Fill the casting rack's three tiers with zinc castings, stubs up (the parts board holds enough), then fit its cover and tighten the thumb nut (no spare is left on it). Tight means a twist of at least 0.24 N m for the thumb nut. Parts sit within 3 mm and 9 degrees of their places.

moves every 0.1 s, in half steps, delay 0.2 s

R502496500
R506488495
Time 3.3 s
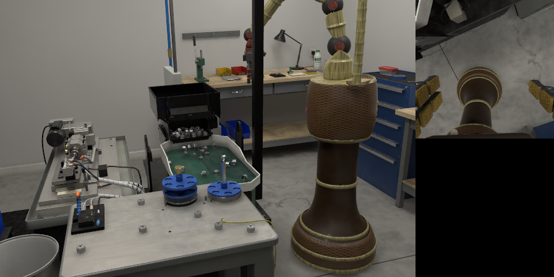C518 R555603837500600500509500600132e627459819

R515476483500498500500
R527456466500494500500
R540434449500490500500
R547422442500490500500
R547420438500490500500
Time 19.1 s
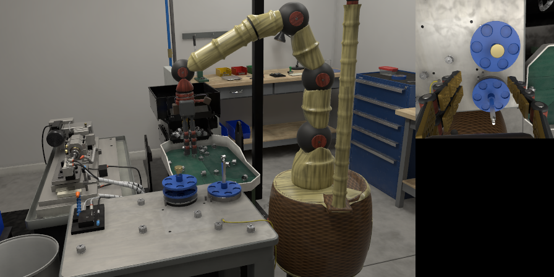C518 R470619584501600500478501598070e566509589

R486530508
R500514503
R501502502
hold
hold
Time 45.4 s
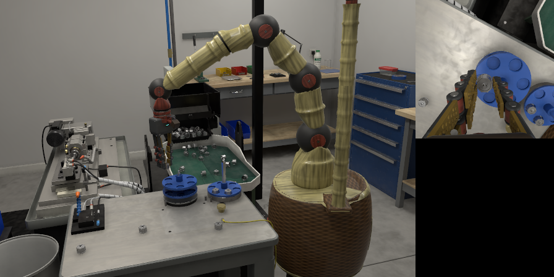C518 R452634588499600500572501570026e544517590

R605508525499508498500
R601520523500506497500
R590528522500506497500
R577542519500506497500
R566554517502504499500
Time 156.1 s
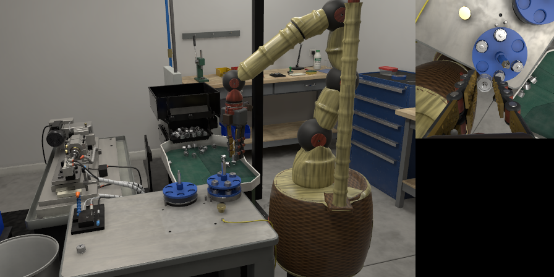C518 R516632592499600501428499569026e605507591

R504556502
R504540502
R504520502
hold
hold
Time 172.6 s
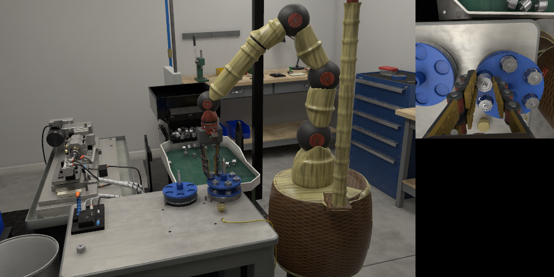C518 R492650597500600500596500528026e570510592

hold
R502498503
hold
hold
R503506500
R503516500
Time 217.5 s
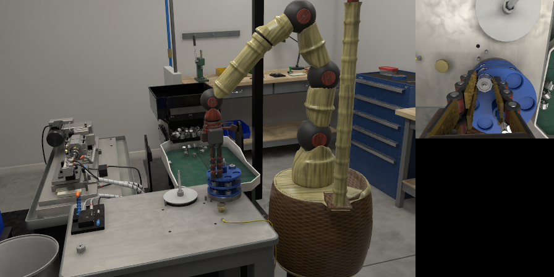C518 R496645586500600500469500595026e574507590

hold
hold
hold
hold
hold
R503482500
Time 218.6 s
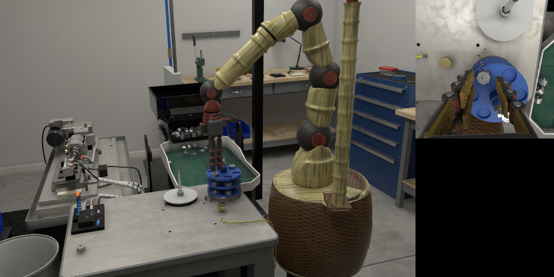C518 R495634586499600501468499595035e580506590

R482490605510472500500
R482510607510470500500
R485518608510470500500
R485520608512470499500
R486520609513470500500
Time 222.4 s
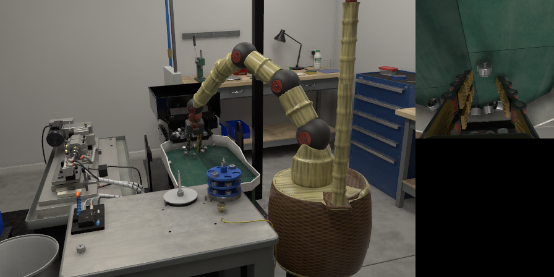C518 R468672738491591541402500478038e533544650

hold
R502504499500504500500
R500512497500508500500
R499526498500508500500
R499534498501506502500
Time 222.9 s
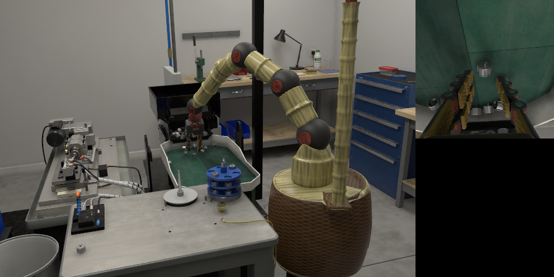C518 R468672737491591541402500479038e533544650

R502536499500504500500
R503526498
R503510498
R502500496
hold
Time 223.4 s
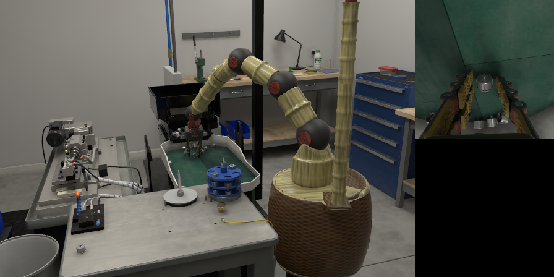C518 R467681738493591541401500484038e529550653

R502498499501500502462
hold
hold
hold
hold
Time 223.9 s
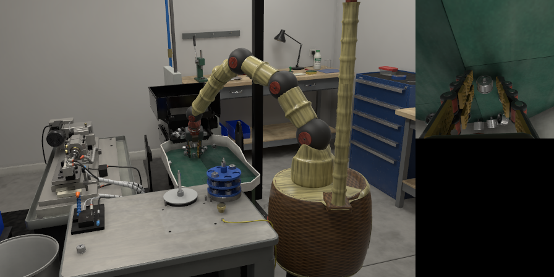C518 R468682737493590542401500484038e529550652

hold
hold
hold
hold
hold
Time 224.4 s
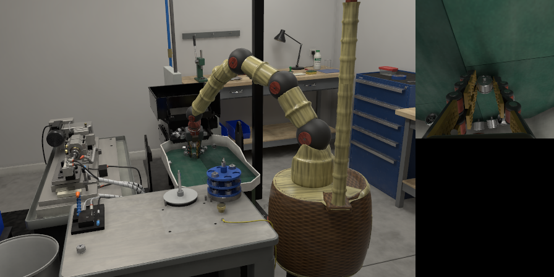C518 R468682738493591542401500484027e529550653

R500480497
R501462494497500500500
R505446481489500499500
R511444461478500497500
R511460449469500496500
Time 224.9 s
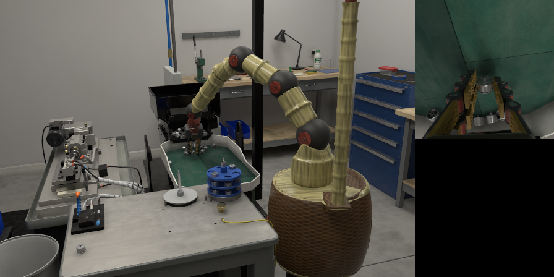C518 R468677737493591540401500484026e530548652

R510480441465500494500
R512494440462500494500
R512494440462500494500
R514494439462500496500
R512494437462500496500
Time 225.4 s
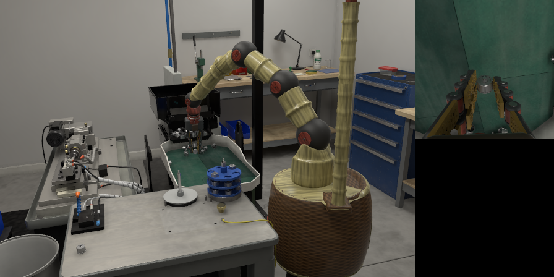C518 R471671723498599513401500484026e533543651

R511496439462500494500
R511498439462498494500
R512498440462500496500
R514498439462500496500
R514502439462500494500
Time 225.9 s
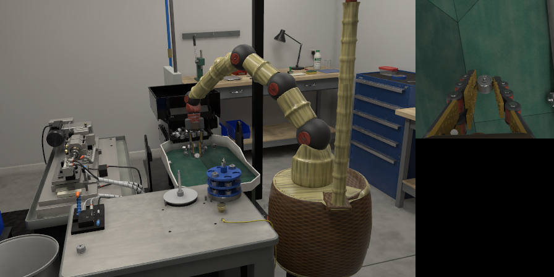C518 R473670707504598479401500484026e532546655

R513512442465500494500
R510528457475500497500
R506538475483500498500
R506538488
R504532495498500501511
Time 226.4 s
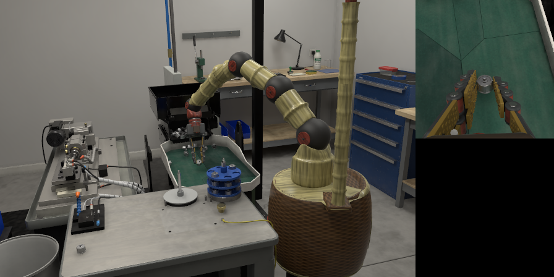C518 R476675693508588453401500484026e530554660

R502514499
hold
hold
hold
hold
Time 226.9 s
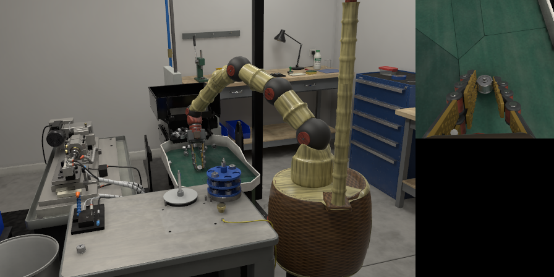C518 R476681693508587451401499484028e528559663

R500498497502500499500
R502498496507500500500
R503496498515500503500
R502494499524500504500
R502496499531500504500
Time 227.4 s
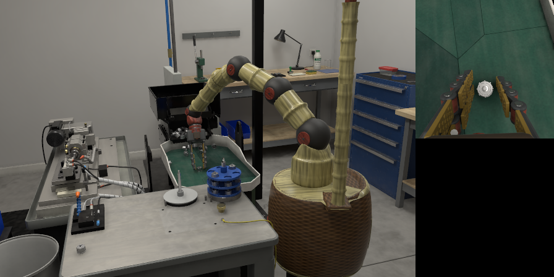C518 R476681693508588454401500484038e528558662

R502498499535500506500
R503500498536500505500
R503498500536500505500
R502498499534500504500
R502498499528500504500
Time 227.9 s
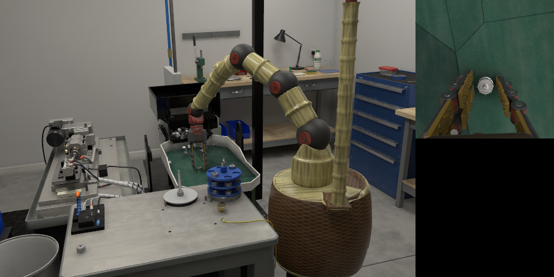C518 R476682693503598482401500484038e531546651

R502498499520500503500
Re492490493
R502496499503500500500
hold
hold
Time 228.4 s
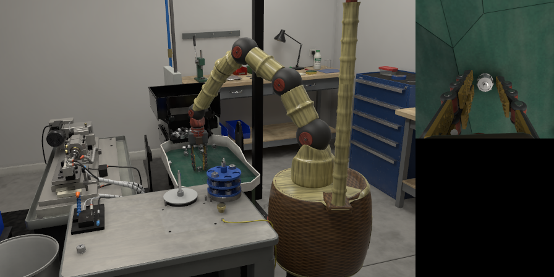C518 R476682693500600500401500484038e533539643

hold
hold
R503496498500500500462
hold
hold
hold
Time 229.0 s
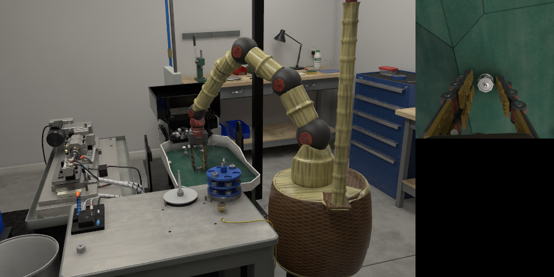C518 R476682693500600500401500484038e533539643

hold
hold
hold
hold
hold
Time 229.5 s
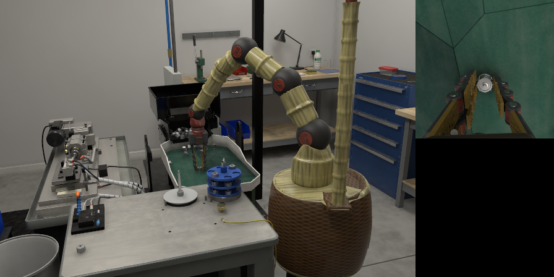C518 R476682693500600500401500484026e533539643

hold
R502478496
R504456489500498500500
R510434464500492500500
R518428435500484500500
R524432416500478500500
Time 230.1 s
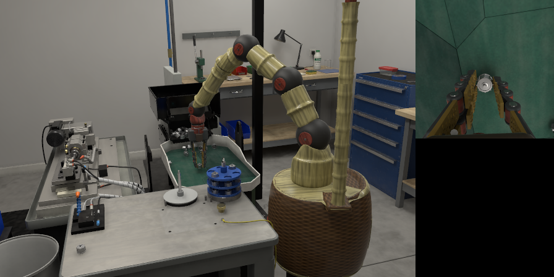C518 R477676691500600500402500482026e534536642

R528444405499476498500
R527454401499474498500
R529456400499474498500
R530456398497474500500
R530456398497474500500
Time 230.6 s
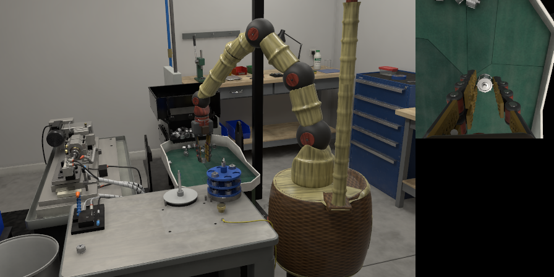C518 R484661668499600501408500462026e546521624

R529456400497474500500
R527456398499474498500
R529456397499474498500
R530456398497474500500
R529456400497472500500
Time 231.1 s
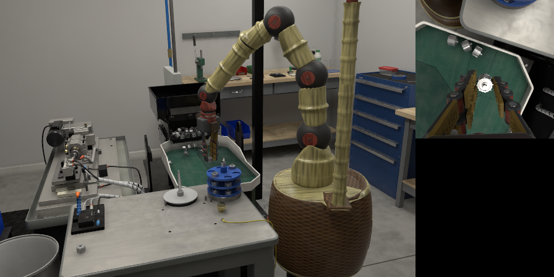C518 R492650640499600502420500441026e560511607

R529456400496472498500
R528462402496474498500
R526472409497476500500
R520494437497484500500
R510514467497492500500
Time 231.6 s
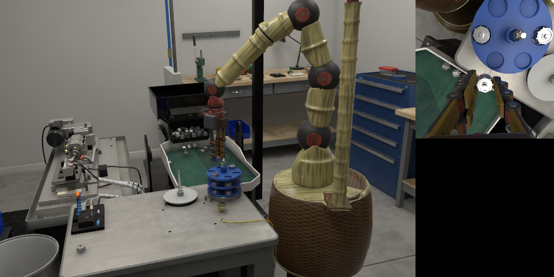C518 R499639613499600501437501423026e578506594

R503516488496496498500
hold
Re494492499
hold
hold
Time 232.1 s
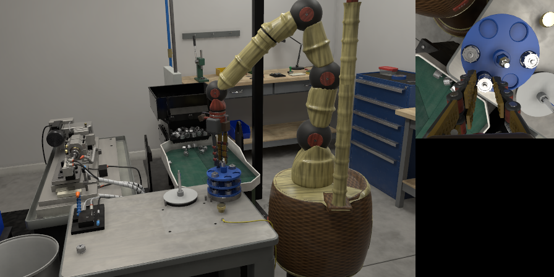C518 R501641606500600500442500419026e581506593

R502506503
R504514505
R502518503
R501514502501500502510
R503508500501500502509
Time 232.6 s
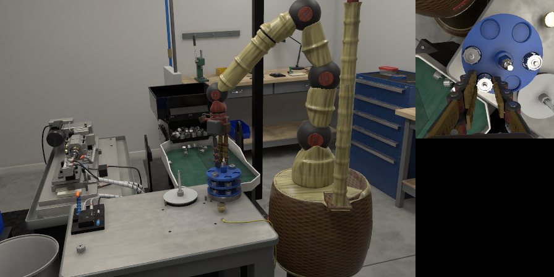C518 R501643606500600500442500419026e579505593

hold
hold
hold
hold
hold
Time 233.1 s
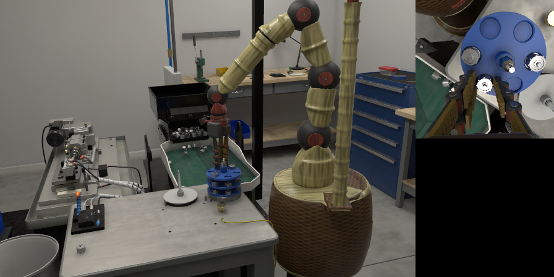C518 R501645606500600500442500419031e578506593

hold
R502482503
R501464512500502500500
R496458541503510500500
R491466573506520498500
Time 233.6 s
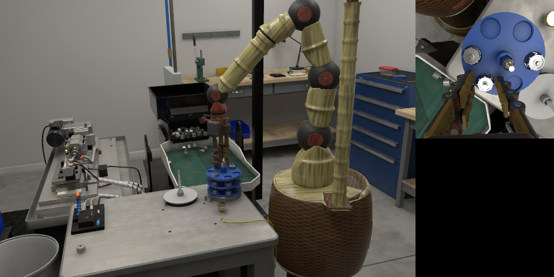C518 R501643607500600500441500419035e579505593

R486488594508526497500
R483508602509528495503
R484518603510528497500
R487520604512528499500
R488520603512528499500
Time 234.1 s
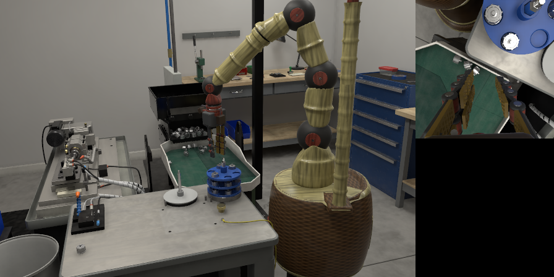C518 R497639628502600505426505433035e575506596

R487520604512526499500
R484520603513526500500
R484520603514528502500
R485520602514528502500
R487520601513528500500
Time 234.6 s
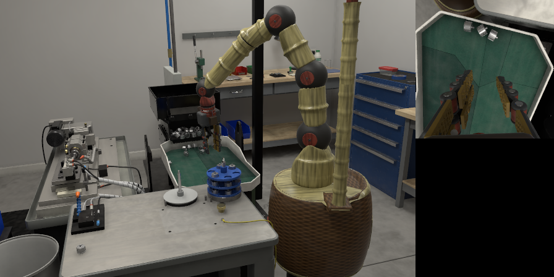C518 R493646656506599513412511454038e561510607

R485520602513528500500
R484520601514526502500
R484520601515526503500
R487518601515526503500
R486518599514526505500
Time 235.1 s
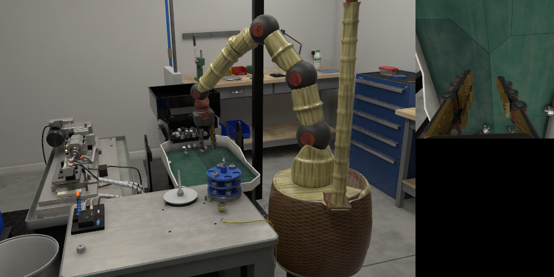C518 R488652684509597520403514480038e549518621

R484520601514526505500
R484520601514528505500
R484520601514526505500
R484520601516526505500
R484520601516526505500
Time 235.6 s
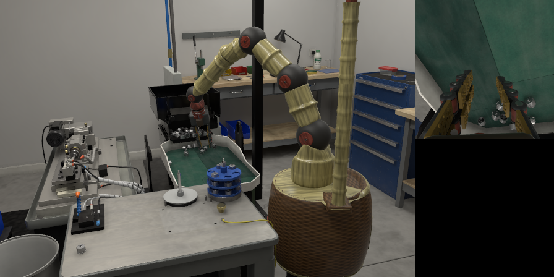C518 R483658712512595528401511506038e540529635

R484518601515526506500
R484520598515524506500
R486526594515524506500
R486530584513520507500
R492532555509514505500
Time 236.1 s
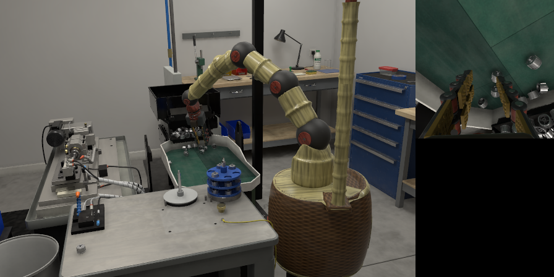C518 R479664740516592535405505531038e532543650

R497530525508506504500
R499516506
R500502497503500500500
R500496497
hold
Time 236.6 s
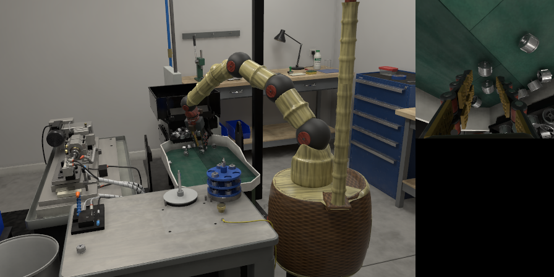C518 R477672750516591539408500539038e528554658

hold
hold
R502506499
R502516499500502500500
R502530499500504500500
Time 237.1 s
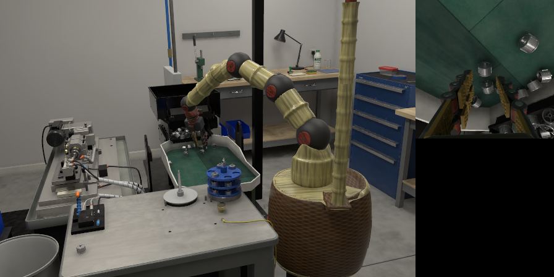C518 R477672750517591539408500539038e528555658

R500536500
R500532497501502502500
R500520497501502502500
R502508496
hold
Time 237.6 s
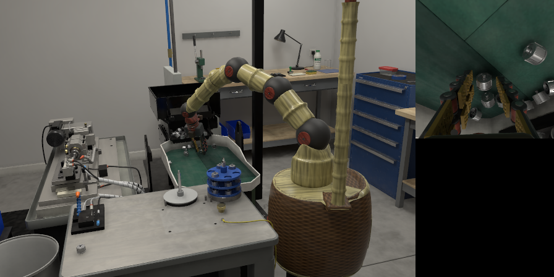C518 R476681751517591539409500542038e526560660

R503498498500500500462
hold
hold
hold
hold
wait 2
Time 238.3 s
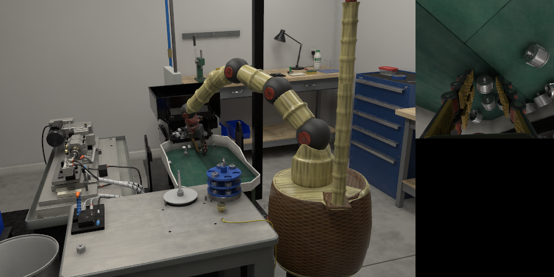C518 R477682750518591538409500542034e525561660

hold
hold
hold
R502480499
R502462496498500501500
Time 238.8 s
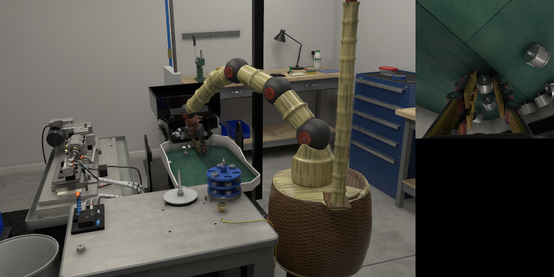C518 R477682750518591538409500542026e525561660

R504446482489500506500
R509446463480500510500
R511458451473500514500
R513478445468500514500
R512492443465500514500
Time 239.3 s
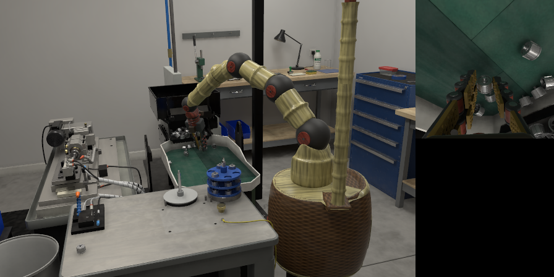C518 R477673747514594532409499542026e529553658

R510494444465500517500
R512494443465500517500
R512494443465500517500
R512494443465500517500
R510494441465500517500
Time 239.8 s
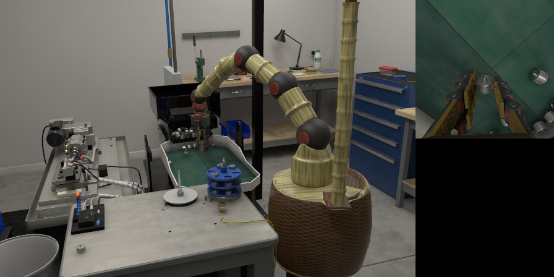C518 R480671732501600502409500542026e537547659

R512496440467500516500
R512498440467500516500
R512504443465500517500
R511512446467500516500
R509528460476500511500
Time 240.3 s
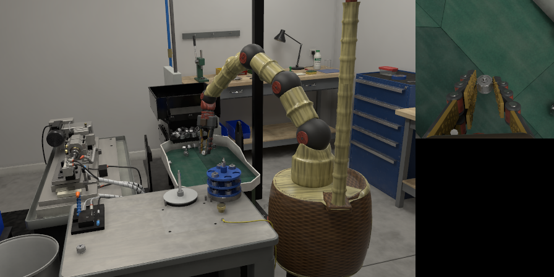C518 R483670717487595472409500542026e543547663

R504538476486500508500
R503538488492500503500
R504530495498500501511
R502514499
hold
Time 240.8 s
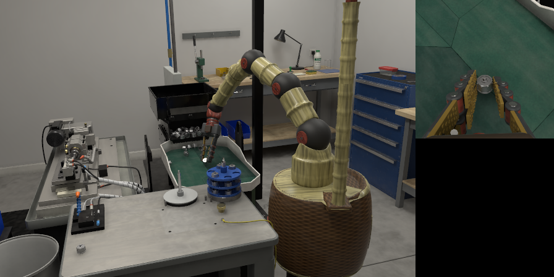C518 R485679708479587455409500542026e543554669

R502496499500500500500
hold
hold
hold
R502496496
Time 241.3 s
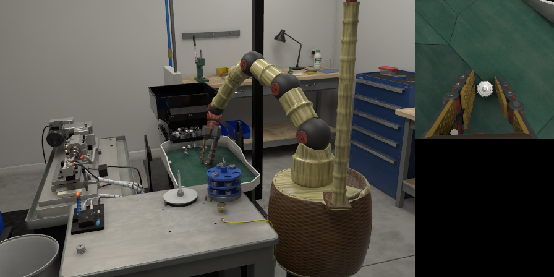C518 R485681708479587455409500542037e543555670

Re494498505
R502496499508500497500
R502498499515500493500
R502496496523500490500
R502498496527500486500
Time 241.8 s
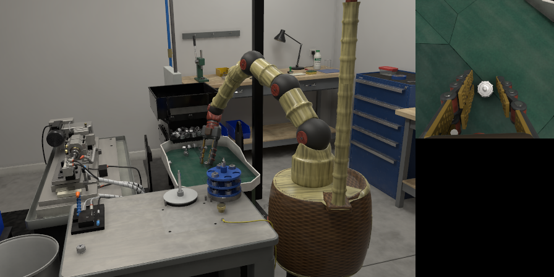C518 R485681708480588456409500542038e543554669

R502496499531500484500
R502498499533500484500
R503500500533500484500
R504498499531500484500
R502498499526500488500
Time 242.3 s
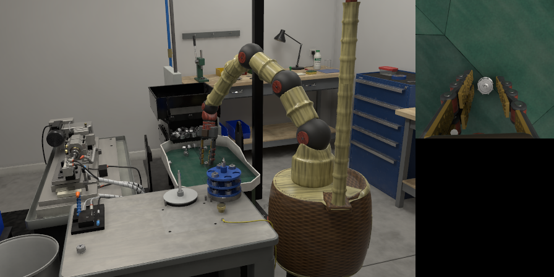C518 R485682708490598480409500542038e540545659

R500498497518500491500
R503498498509500495500
hold
hold
hold
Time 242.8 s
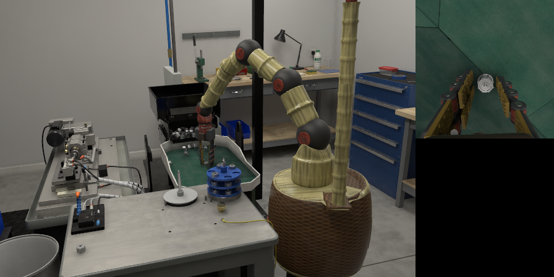C518 R485682708499600500409500542038e537541651

R500496497500500500462
hold
hold
hold
hold
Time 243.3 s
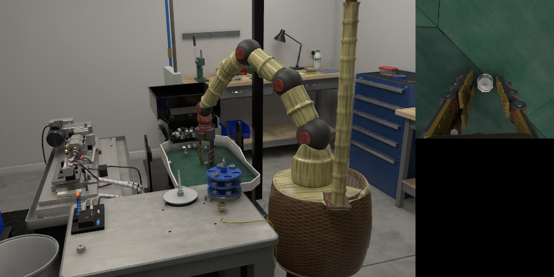C518 R485682708500600500409500542037e537541651

hold
hold
hold
hold
hold
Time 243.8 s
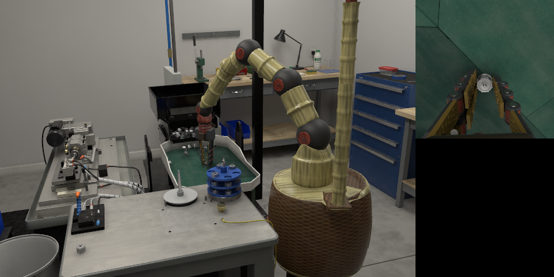C518 R485682708500600500409500542026e537541651

R502478499
R504458495
R509436473500496500500
R516428445500490500500
R520432424500486500500
R524444410499484498500
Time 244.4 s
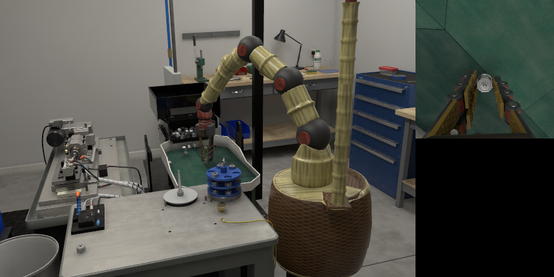C518 R486675706499600500409499541026e540536647

R527452404499482498500
R527454404499482498500
R527454404499484498500
R526454402497484500500
R526454402497482500500
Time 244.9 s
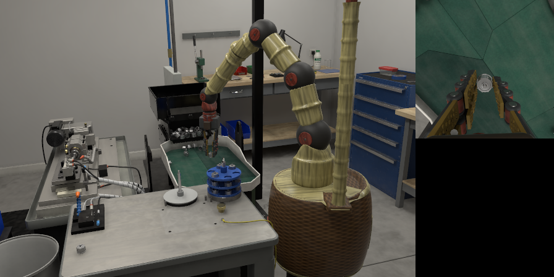C518 R492660683499600501404499527026e550521629

R527456404497482500500
R527456404497482500500
R526454402499482498500
R526454402499482498500
R526454402496482498500
